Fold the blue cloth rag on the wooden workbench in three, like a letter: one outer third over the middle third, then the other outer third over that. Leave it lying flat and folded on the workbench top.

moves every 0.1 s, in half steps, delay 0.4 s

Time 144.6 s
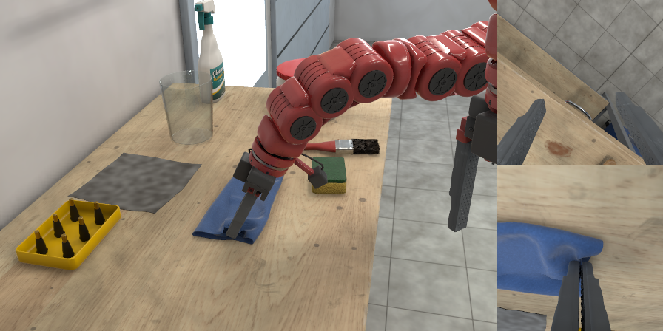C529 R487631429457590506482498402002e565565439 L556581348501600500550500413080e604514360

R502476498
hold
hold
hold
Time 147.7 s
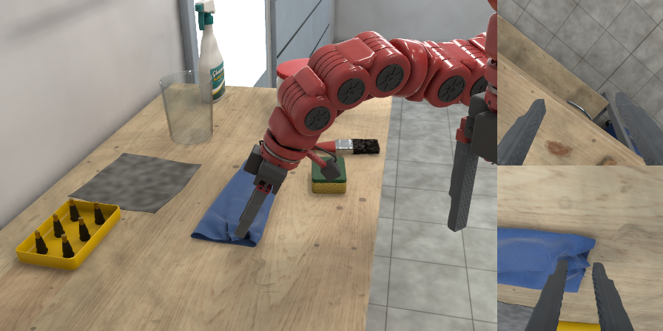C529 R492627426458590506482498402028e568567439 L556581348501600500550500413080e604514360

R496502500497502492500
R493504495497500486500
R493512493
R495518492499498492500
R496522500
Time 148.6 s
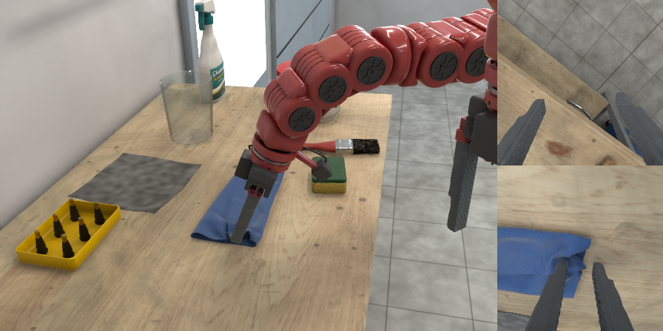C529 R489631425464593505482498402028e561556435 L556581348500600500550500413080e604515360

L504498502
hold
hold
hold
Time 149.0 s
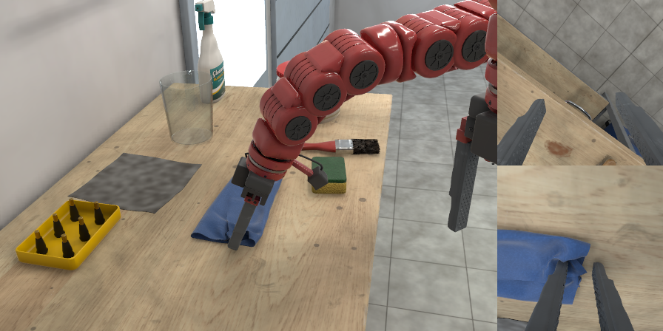C529 R489632425464593505482498402028e561555435 L556581348501600500550500413080e604515360

R508498501
R508498503
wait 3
R504498504500500500492
R507498505500500500484
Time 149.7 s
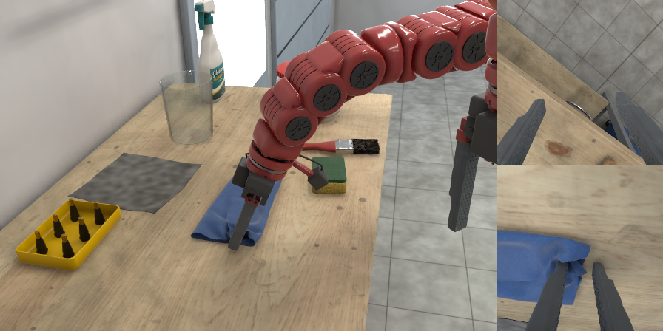C529 R489632425464593505482498402028e561556435 L556581348501600500550500413080e604515360

R507498507
R507498507500500500494
R505498510500500500494e496492502
R505496510
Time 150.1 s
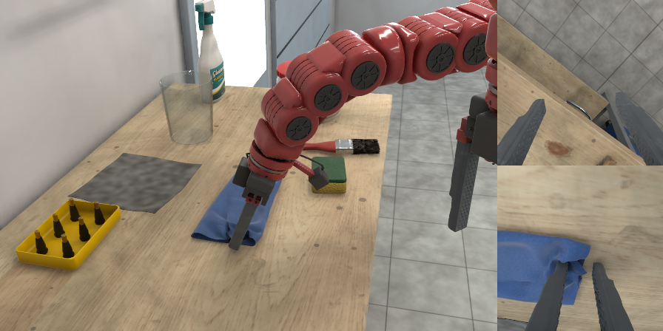C529 R489632425464593505482498402017e561556435 L556581348501600500550500413080e604515360

R505496510
R505498508
hold
hold
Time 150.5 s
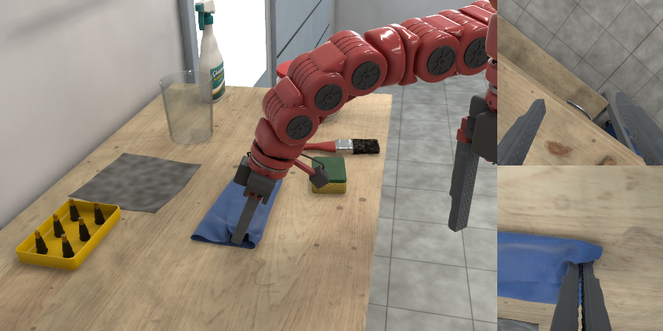C529 R489632426464593505482498402003e562556436 L556581348501600500550500413080e604515360

hold
R504486502
R502476502
R500464502
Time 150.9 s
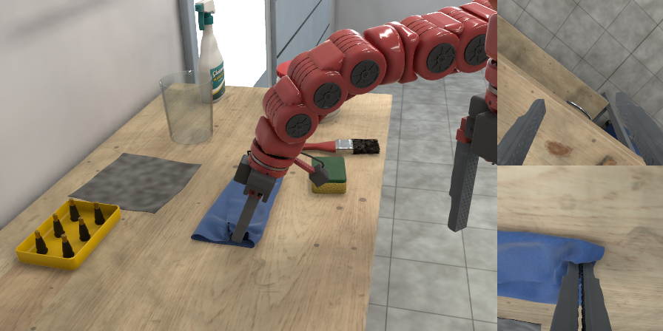C529 R490632427464593505482498402003e562556436 L556581348501600500550500413080e604515360

R496460502
R492464501
R488470501
R492480505
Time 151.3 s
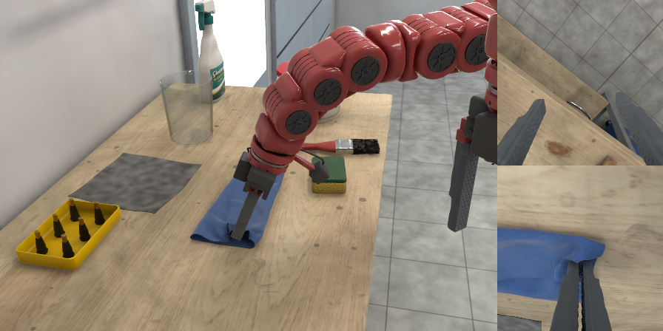C529 R489630427464593505482498402003e562555436 L556581348501600500550500413080e604515360

hold
hold
hold
R504498500
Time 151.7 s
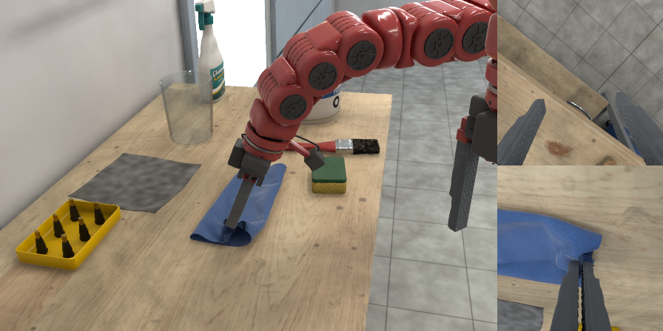C529 R487625427463593505482498402003e560550436 L556581348501600500550500413080e604515360

hold
R504498502
hold
R504496504
R492496505501496508500
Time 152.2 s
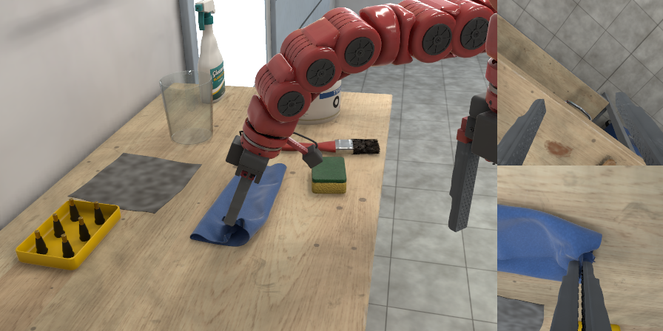C529 R487624427464593505482498402003e560550436 L556581348501600500550500413080e604515360

R481498508504490518500
R473504511505486526500
R473510513507484527500
R477516512504486524500
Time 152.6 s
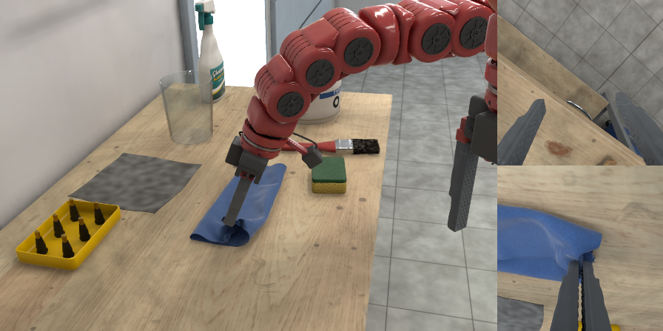C529 R487624427464593505482498402003e560550436 L556581348501600500550500413080e604515360

R485522510504490520500
R492522505501494512500
R500518502
R502508500
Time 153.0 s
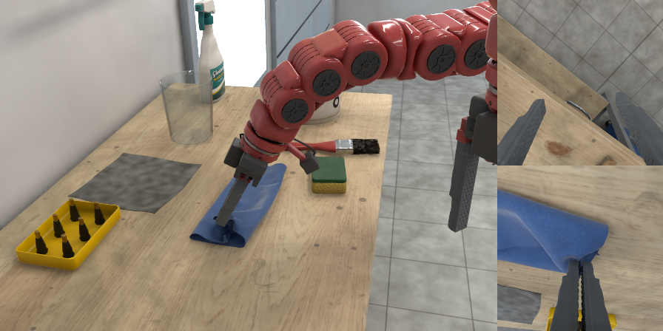C529 R482626429451587504491499400003e565561438 L556581348501600500550500413080e604515360

L504498502
hold
hold
hold
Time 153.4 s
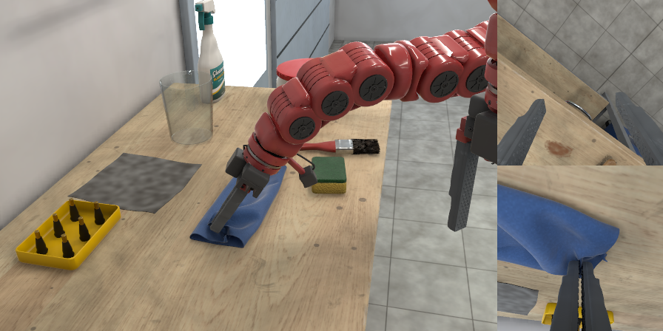C529 R480630430446584503494500400003e566566440 L556581348501600500550500413080e604515360

hold
R502496500
R500496500
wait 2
R502496504500500502500
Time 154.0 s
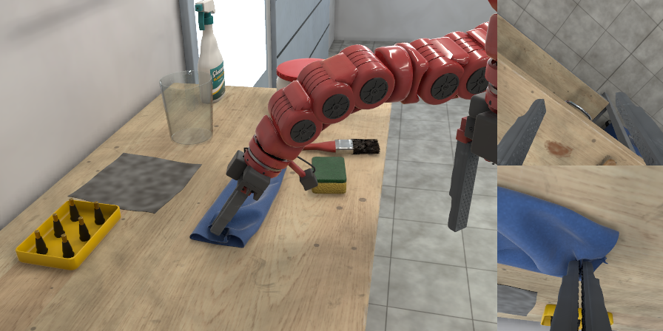C529 R480630429445584503494500400003e566567440 L556581348501600500550500413080e604515360

hold
hold
hold
R499496494
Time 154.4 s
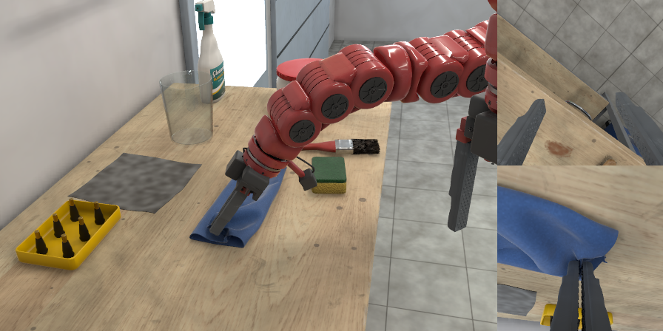C529 R480630429445584503494500400003e566566440 L556581348501600500550500413080e604515360

R495494488
R490496481
R490496479
R496500484
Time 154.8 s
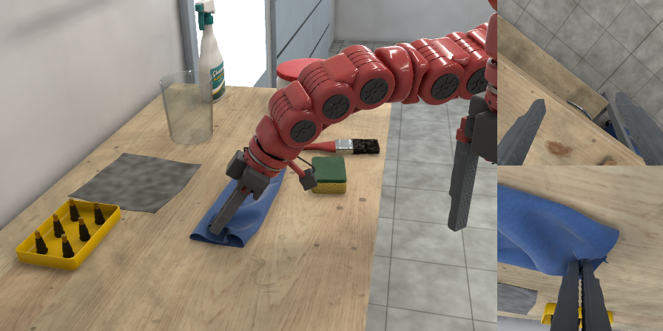C529 R480630430445583503494500400003e566567440 L556581348501600500550500413080e604515360

R499498488
hold
hold
hold
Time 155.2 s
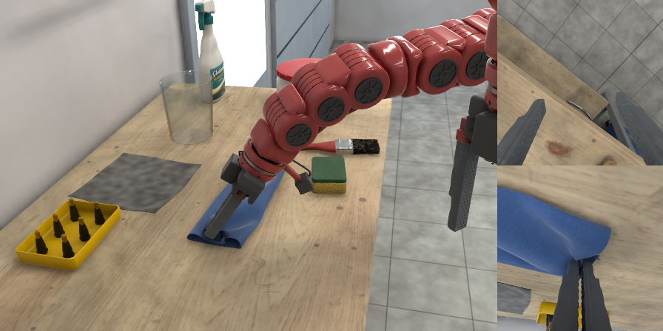C529 R477630426445583503494500400003e563560436 L556581348501600500550500413080e604515360

hold
hold
hold
hold
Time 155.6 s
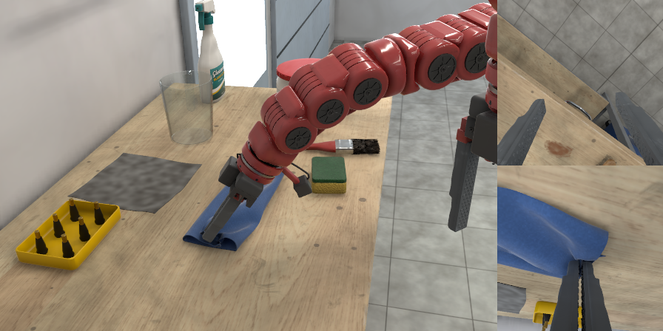C529 R477630425445583503494500400003e563560436 L556581348501600500550500413080e604515360

hold
R506496503
hold
hold
R506498501
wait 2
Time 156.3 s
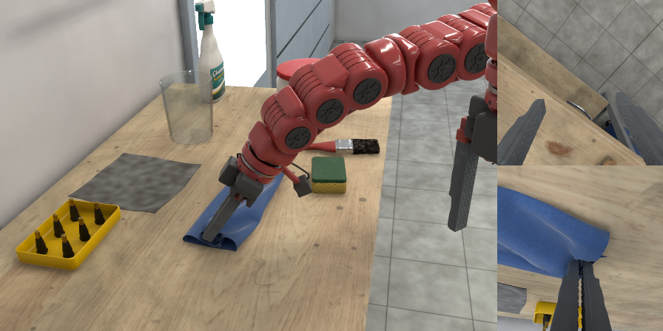C529 R478630425445583503494500400003e563560436 L556581348501600500550500413080e604515360

R504500500500498502500
R500502498500496504511
R499502494501494506500
R499500492501494506513
R501500488
R498498482
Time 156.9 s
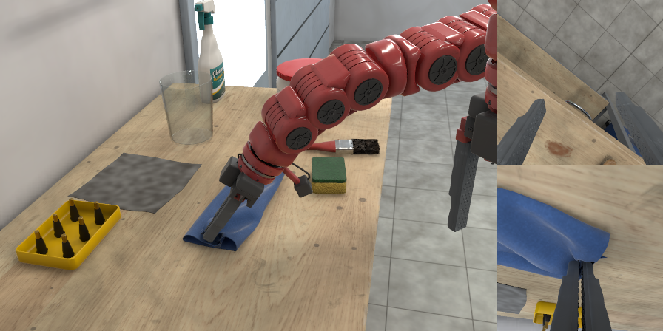C529 R477631425444583503495500400003e563561436 L556581348501600500550500413080e604515360

R498496476
R497492474500498500514
R502478480500490496500
R507462489499484494500e488458499
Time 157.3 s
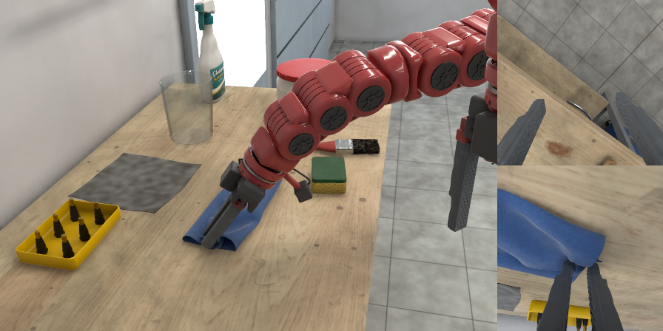C529 R477631423442582502498500400016e563562435 L556581348500600500550500413080e604515360

R510462497500486496500e500476498
Re506508501
R506488501502496500500e505528508 L504498502
Re501532512
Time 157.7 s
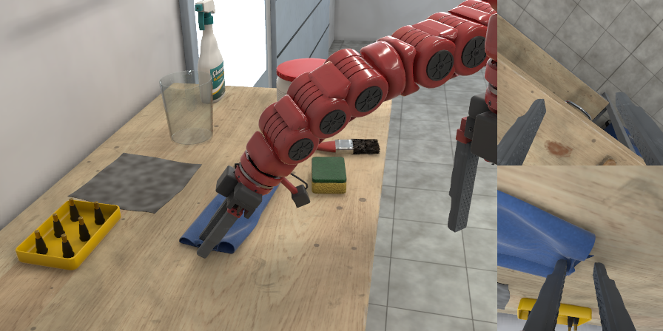C529 R476628419444583498503500400030e560556434 L556581348501600500550500413080e605515360

R506492503500498500540 L504498500
R515468512500492496540e508506515
R527446529501484494540e515498527
R537422542501476492540e516480541
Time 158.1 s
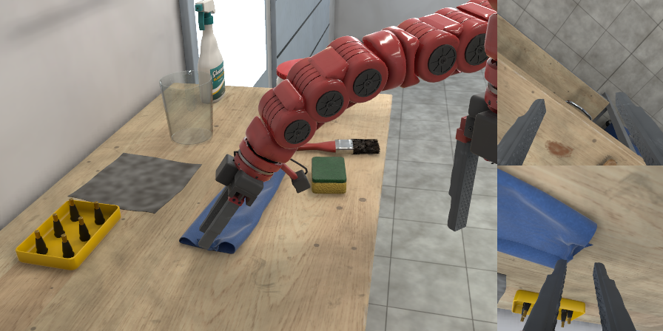C529 R476627419445583498506501400030e562559435 L556581348501600500550500413080e604515360

R546420560501474492529e516484563
R550424573501474492500
R553434583503474490500
R554446591503474490500
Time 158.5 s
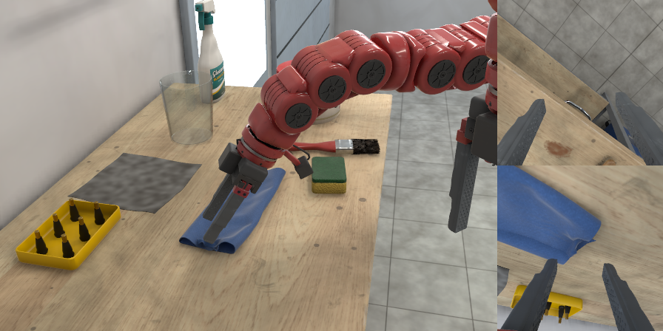C529 R480620422447585494514501401066e565562440 L556581348501600500550500413080e604515360

R554456597503474490500
R555464601503474490500 L504498500
R555470603503474488500
R551476603501474488500
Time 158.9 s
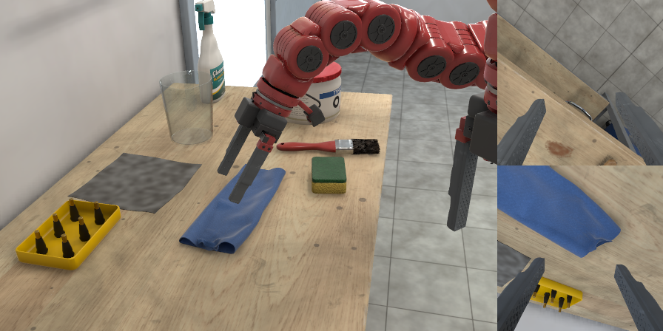C529 R489608435453587487529502404080e567562458 L556581348501600500550500413080e604514360

R546480598501474488500
R539484582501474490500
R529488563501478490500
R516490539499484494500
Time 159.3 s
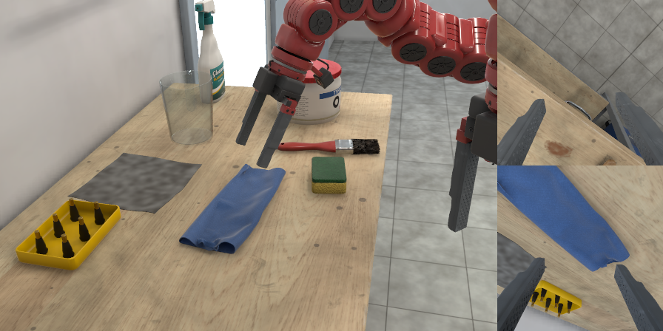C529 R498603452460590483544502410080e569560478 L556581348501600500550500413080e604514360

hold
hold
hold
hold
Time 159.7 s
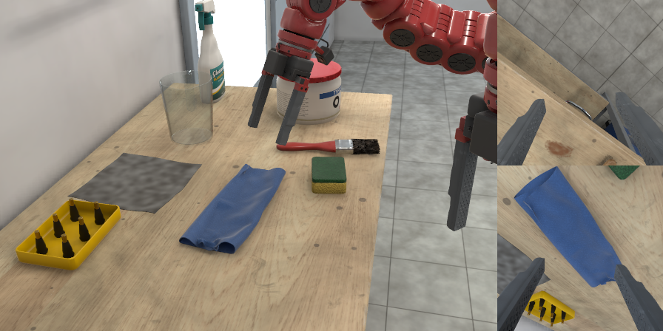C529 R504602464468592479556501417080e569558490 L556581348501600500550500413080e604514360

hold
R500496500
R500496498
hold
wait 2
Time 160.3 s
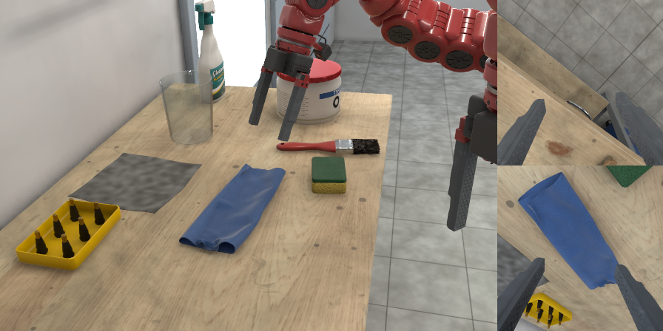C529 R504601464469592478557500418080e569558490 L556581348501600500550500413080e604514360

hold
hold
hold
hold
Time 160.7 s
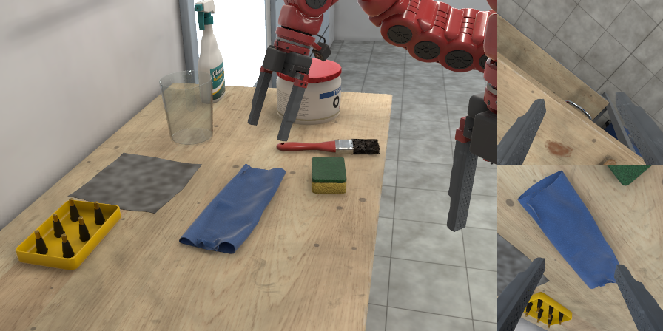C529 R503601464469592478557500418080e569558490 L556581348501600500550500413080e604514360

hold
hold
hold
hold
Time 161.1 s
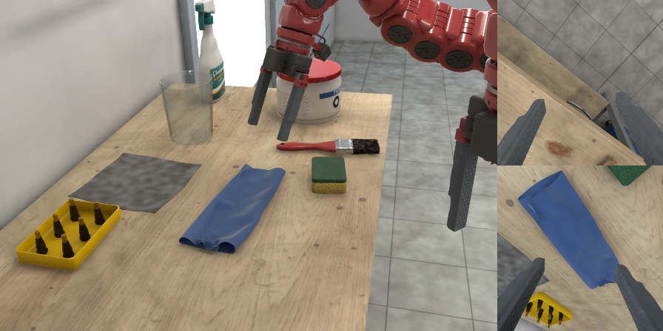C529 R503601464469592478557500418080e569558490 L556581348501600500550500413080e604514360

hold
hold
hold
hold
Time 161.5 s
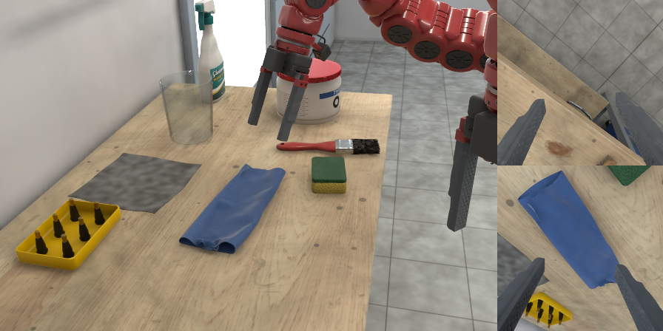C529 R503601464469592478557500418080e569558490 L556581348501600500550500413080e604514360

done
